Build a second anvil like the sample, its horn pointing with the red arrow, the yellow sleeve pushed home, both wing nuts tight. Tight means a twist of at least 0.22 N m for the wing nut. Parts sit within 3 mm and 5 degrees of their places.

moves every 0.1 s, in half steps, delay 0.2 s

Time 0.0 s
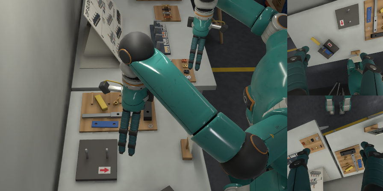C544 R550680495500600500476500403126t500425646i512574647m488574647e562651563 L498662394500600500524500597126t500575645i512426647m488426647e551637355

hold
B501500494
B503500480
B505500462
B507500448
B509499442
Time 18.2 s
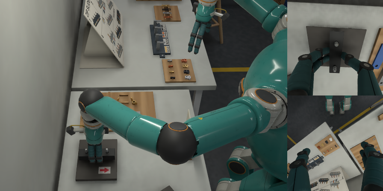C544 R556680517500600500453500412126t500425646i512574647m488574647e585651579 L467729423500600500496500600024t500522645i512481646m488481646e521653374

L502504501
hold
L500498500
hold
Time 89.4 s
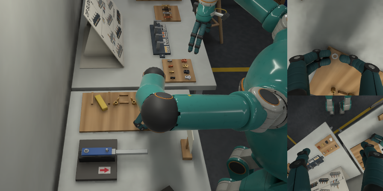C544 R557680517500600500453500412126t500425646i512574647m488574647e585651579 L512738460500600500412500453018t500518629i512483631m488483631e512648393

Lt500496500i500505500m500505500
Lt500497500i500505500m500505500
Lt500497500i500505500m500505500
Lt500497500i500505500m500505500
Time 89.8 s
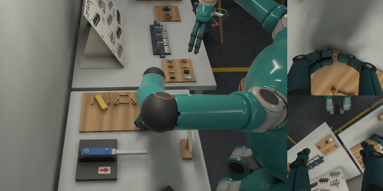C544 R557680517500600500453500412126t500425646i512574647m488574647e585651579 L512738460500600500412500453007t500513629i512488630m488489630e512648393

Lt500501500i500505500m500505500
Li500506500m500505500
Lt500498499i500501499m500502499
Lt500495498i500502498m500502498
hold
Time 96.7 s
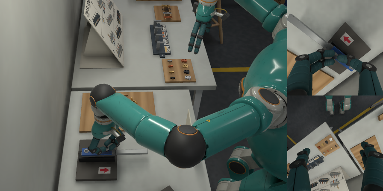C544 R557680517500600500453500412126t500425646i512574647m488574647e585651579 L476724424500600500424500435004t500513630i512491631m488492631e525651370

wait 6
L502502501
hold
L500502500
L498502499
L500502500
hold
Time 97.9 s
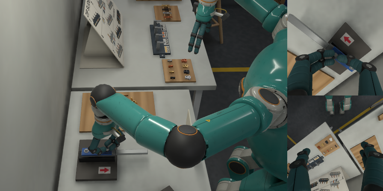C544 R557680517500600500453500412126t500425646i512574647m488574647e585651579 L476725424500600500424500435004t500513630i512491631m488492631e525651370

hold
L500500500
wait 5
L500502500
hold
L500504500
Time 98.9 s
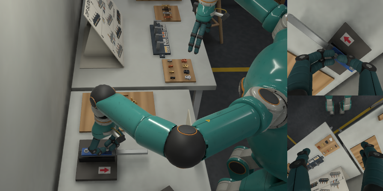C544 R557680517500600500453500412126t500425646i512574647m488574647e585651579 L476725424500600500424500435004t500513630i512491631m488492631e525651370

hold
L501502498
L501502498
L500504500
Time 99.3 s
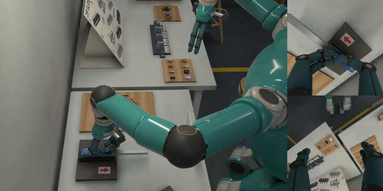C544 R557680517500600500453500412126t500425646i512574647m488574647e585651579 L476726424500600500424500435004t500513630i512491631m488492631e525651370

hold
L500502500
L500502500
L500504500
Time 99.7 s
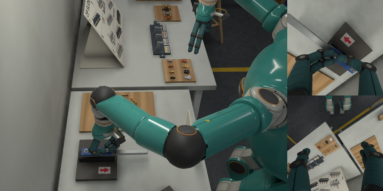C544 R557680517500600500453500412126t500425646i512574647m488574647e585651579 L476726424500600500424500435004t500513630i512491631m488492631e525651370

hold
hold
hold
hold
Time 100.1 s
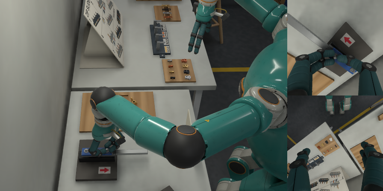C544 R557680517500600500453500412126t500425646i512574647m488574647e585651579 L476727424500600500424500435004t500513630i512491631m488492631e525651370

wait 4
Li500502498m500502498
Lt500500498i500498499m500498499
Lt500504499i500493500m500493500
Lt500506499i500492500m500491500
hold
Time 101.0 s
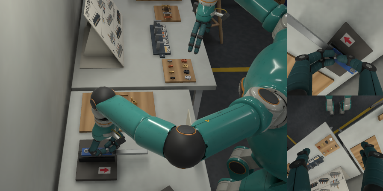C544 R557680517500600500453500412126t500425646i512574647m488574647e585651579 L476727424500600500424500435005t500513629i512490630m488491630e525651370

hold
hold
hold
hold
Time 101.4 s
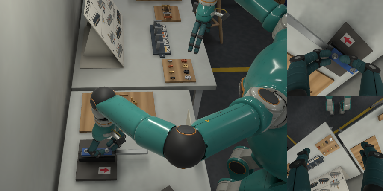C544 R557680517500600500453500412126t500425646i512574647m488574647e585651579 L476727424500600500424500435019t500519629i512483630m488483630e525651370

hold
L501492498t500501500i500498500m500498500
L503482499t500504500i500496500m500496500
L501470503t500506500i500493500m500494500
L501466509t500503500i500496500m500497500
L505470516t500507500i500493500m500493500
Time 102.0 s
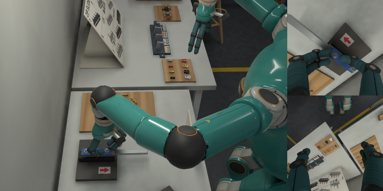C544 R557680517500600500453500412126t500425646i512574647m488574647e585651579 L476725423500600500424500435022t500520629i512481630m488481630e525651370

L510476527t500503500i500497500m500497500e495486513
L509484530t500506501i500494500m500494500
L507490528t500502501i500498500m500497500
L506494521t500504501i500496500m500496500
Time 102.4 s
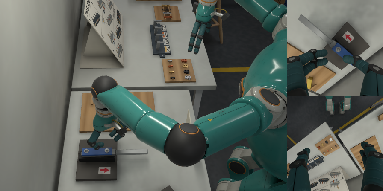C544 R557680517500600500453500412126t500425646i512574647m488574647e585651579 L477718427500600500424500435035t500527629i512474631m488475631e525649371

L504496514t500503500m500497500
hold
hold
hold
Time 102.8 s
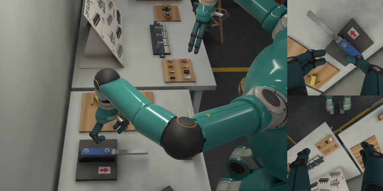C544 R557680517500600500453500412126t500425646i512574647m488574647e585651579 L478717432500600500424500435043t500531630i512470631m488471631e524648373

hold
Lt500505506i500495506m500495506
Lt500516514i500481514m500481514
Lt500530516i500467515m500467515
Lt500535509i500465509m500465509
hold
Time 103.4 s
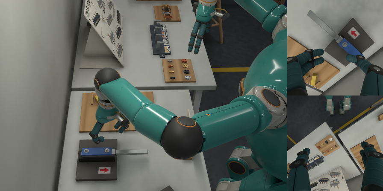C544 R557680517500600500453500412126t500425646i512574647m488574647e585651579 L478717432500600500424500435059t500538637i512462638m488462638e524648373

Lt500514499i500489500m500489500
hold
Li500499500
L501500503t500499500i500501500m500501500
L502502507t500495501i500504501m500504501
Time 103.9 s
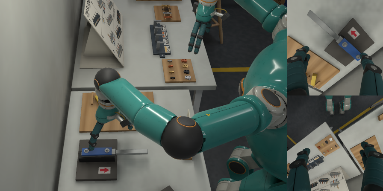C544 R557680517500600500453500412126t500425646i512574647m488574647e585651579 L478717432500600500424500435126t500575646i512426647m488425647e524648373

L504502512t500497500i500503500m500504500
L507500517t500499500i500501500m500501500
L507500523500502500500t500495502i500504501m500504501
L508500526t500497499i500503499m500503499
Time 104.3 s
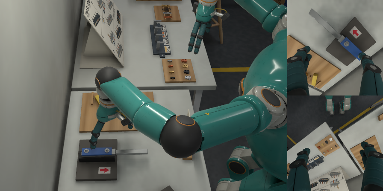C544 R557680517500600500453500412126t500425646i512574647m488574647e585651579 L479717434500600500424500435125t500572646i512429647m488430648e523647374

L509500524
L509500524t500499499i500502499m500502499
L509500524t500497499i500504499m500503499
L508502526i500505500m500504500
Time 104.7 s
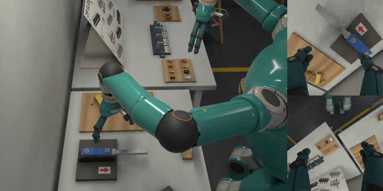C544 R557680517500600500453500412126t500425646i512574647m488574647e585651579 L481717440500600500424500435118t500568646i512433647m488433647e521646378

L508502526t500497500i500505500m500505500
L508500526500502500500t500497500i500504500m500505500
L506500525t500497500i500505500m500505500
L508502526t500497500i500505500m500505500
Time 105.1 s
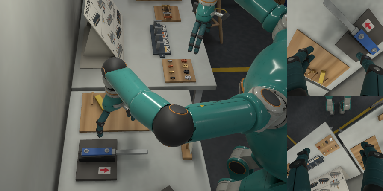C544 R557680517500600500453500412126t500425646i512574647m488574647e585651579 L483717445500600500424500436109t500565645i512438647m488438647e519646381

L509502524t500493500i500505500m500505500
L509502524t500497500i500505500m500505500
L509504524t500494500i500505500m500505500e494490519
L508504526t500498500i500505500m500505500
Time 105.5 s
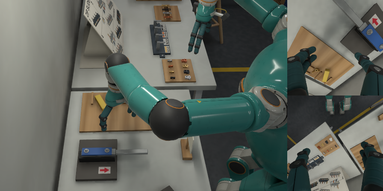C544 R557680517500600500453500412126t500425646i512574647m488574647e585651579 L484717451500600500423500436096t500558646i512445646m488445647e517645386

L508502526502502501500t500494500i500505500m500505500
L509504524t500499500i500501500m500501500
L511504525t500497500i500504500m500503500
L510504527m500504500
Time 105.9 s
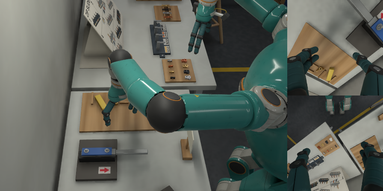C544 R557680517500600500453500412126t500425646i512574647m488574647e585651579 L486718456500600500423500437087t500554646i512450646m488450647e516644389

L510504527t500492500i500505500m500505500
L508504526t500489500i500505500m500505500
L509504524t500489500i500505500m500505500
L509502524t500492500i500505500m500505500
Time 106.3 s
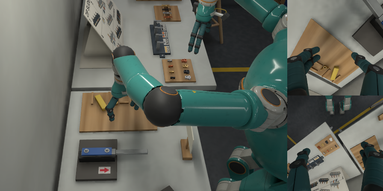C544 R557680517500600500453500412126t500425646i512574647m488574647e585651579 L488719463500600500423500437075t500547646i512455646m488454646e514643394

L509502524500502500500t500494500i500505500m500505500
L507504523i500505500m500505500
L507506523t500496500i500505500m500505500
L506506525t500495500i500505500m500505500
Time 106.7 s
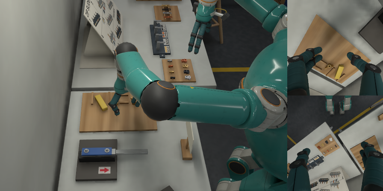C544 R557680517500600500453500412126t500425646i512574647m488574647e585651579 L490720468500600500422500437061t500538646i512460646m488460646e512643399

L508506526t500495500i500505500m500505500
L508506526t500495500i500505500m500505500e497492527
L508506526t500495500i500505500m500505500e497494527
L508504526t500495500i500505500m500505500
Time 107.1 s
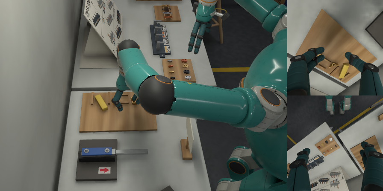C544 R557680517500600500453500412126t500425646i512574647m488574647e585651579 L492721473500600500422500437051t500534646i512465646m488465647e511643403

L508506526t500495500i500508500m500508500
L508506526t500495500i500505500m500505500
L509506524t500495500i500505500m500505500
L507506523t500495500i500505500m500505500
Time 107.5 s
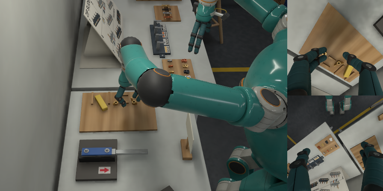C544 R557680517500600500453500412126t500425646i512574647m488574647e585651579 L494723480500600500422500437037t500527646i512473646m488473647e510643410

L507508523t500495500i500505500m500505500
L507510523i500505500m500505500
L506512521t500497499i500502500m500502500
L504512518t500493498i500504499m500505499
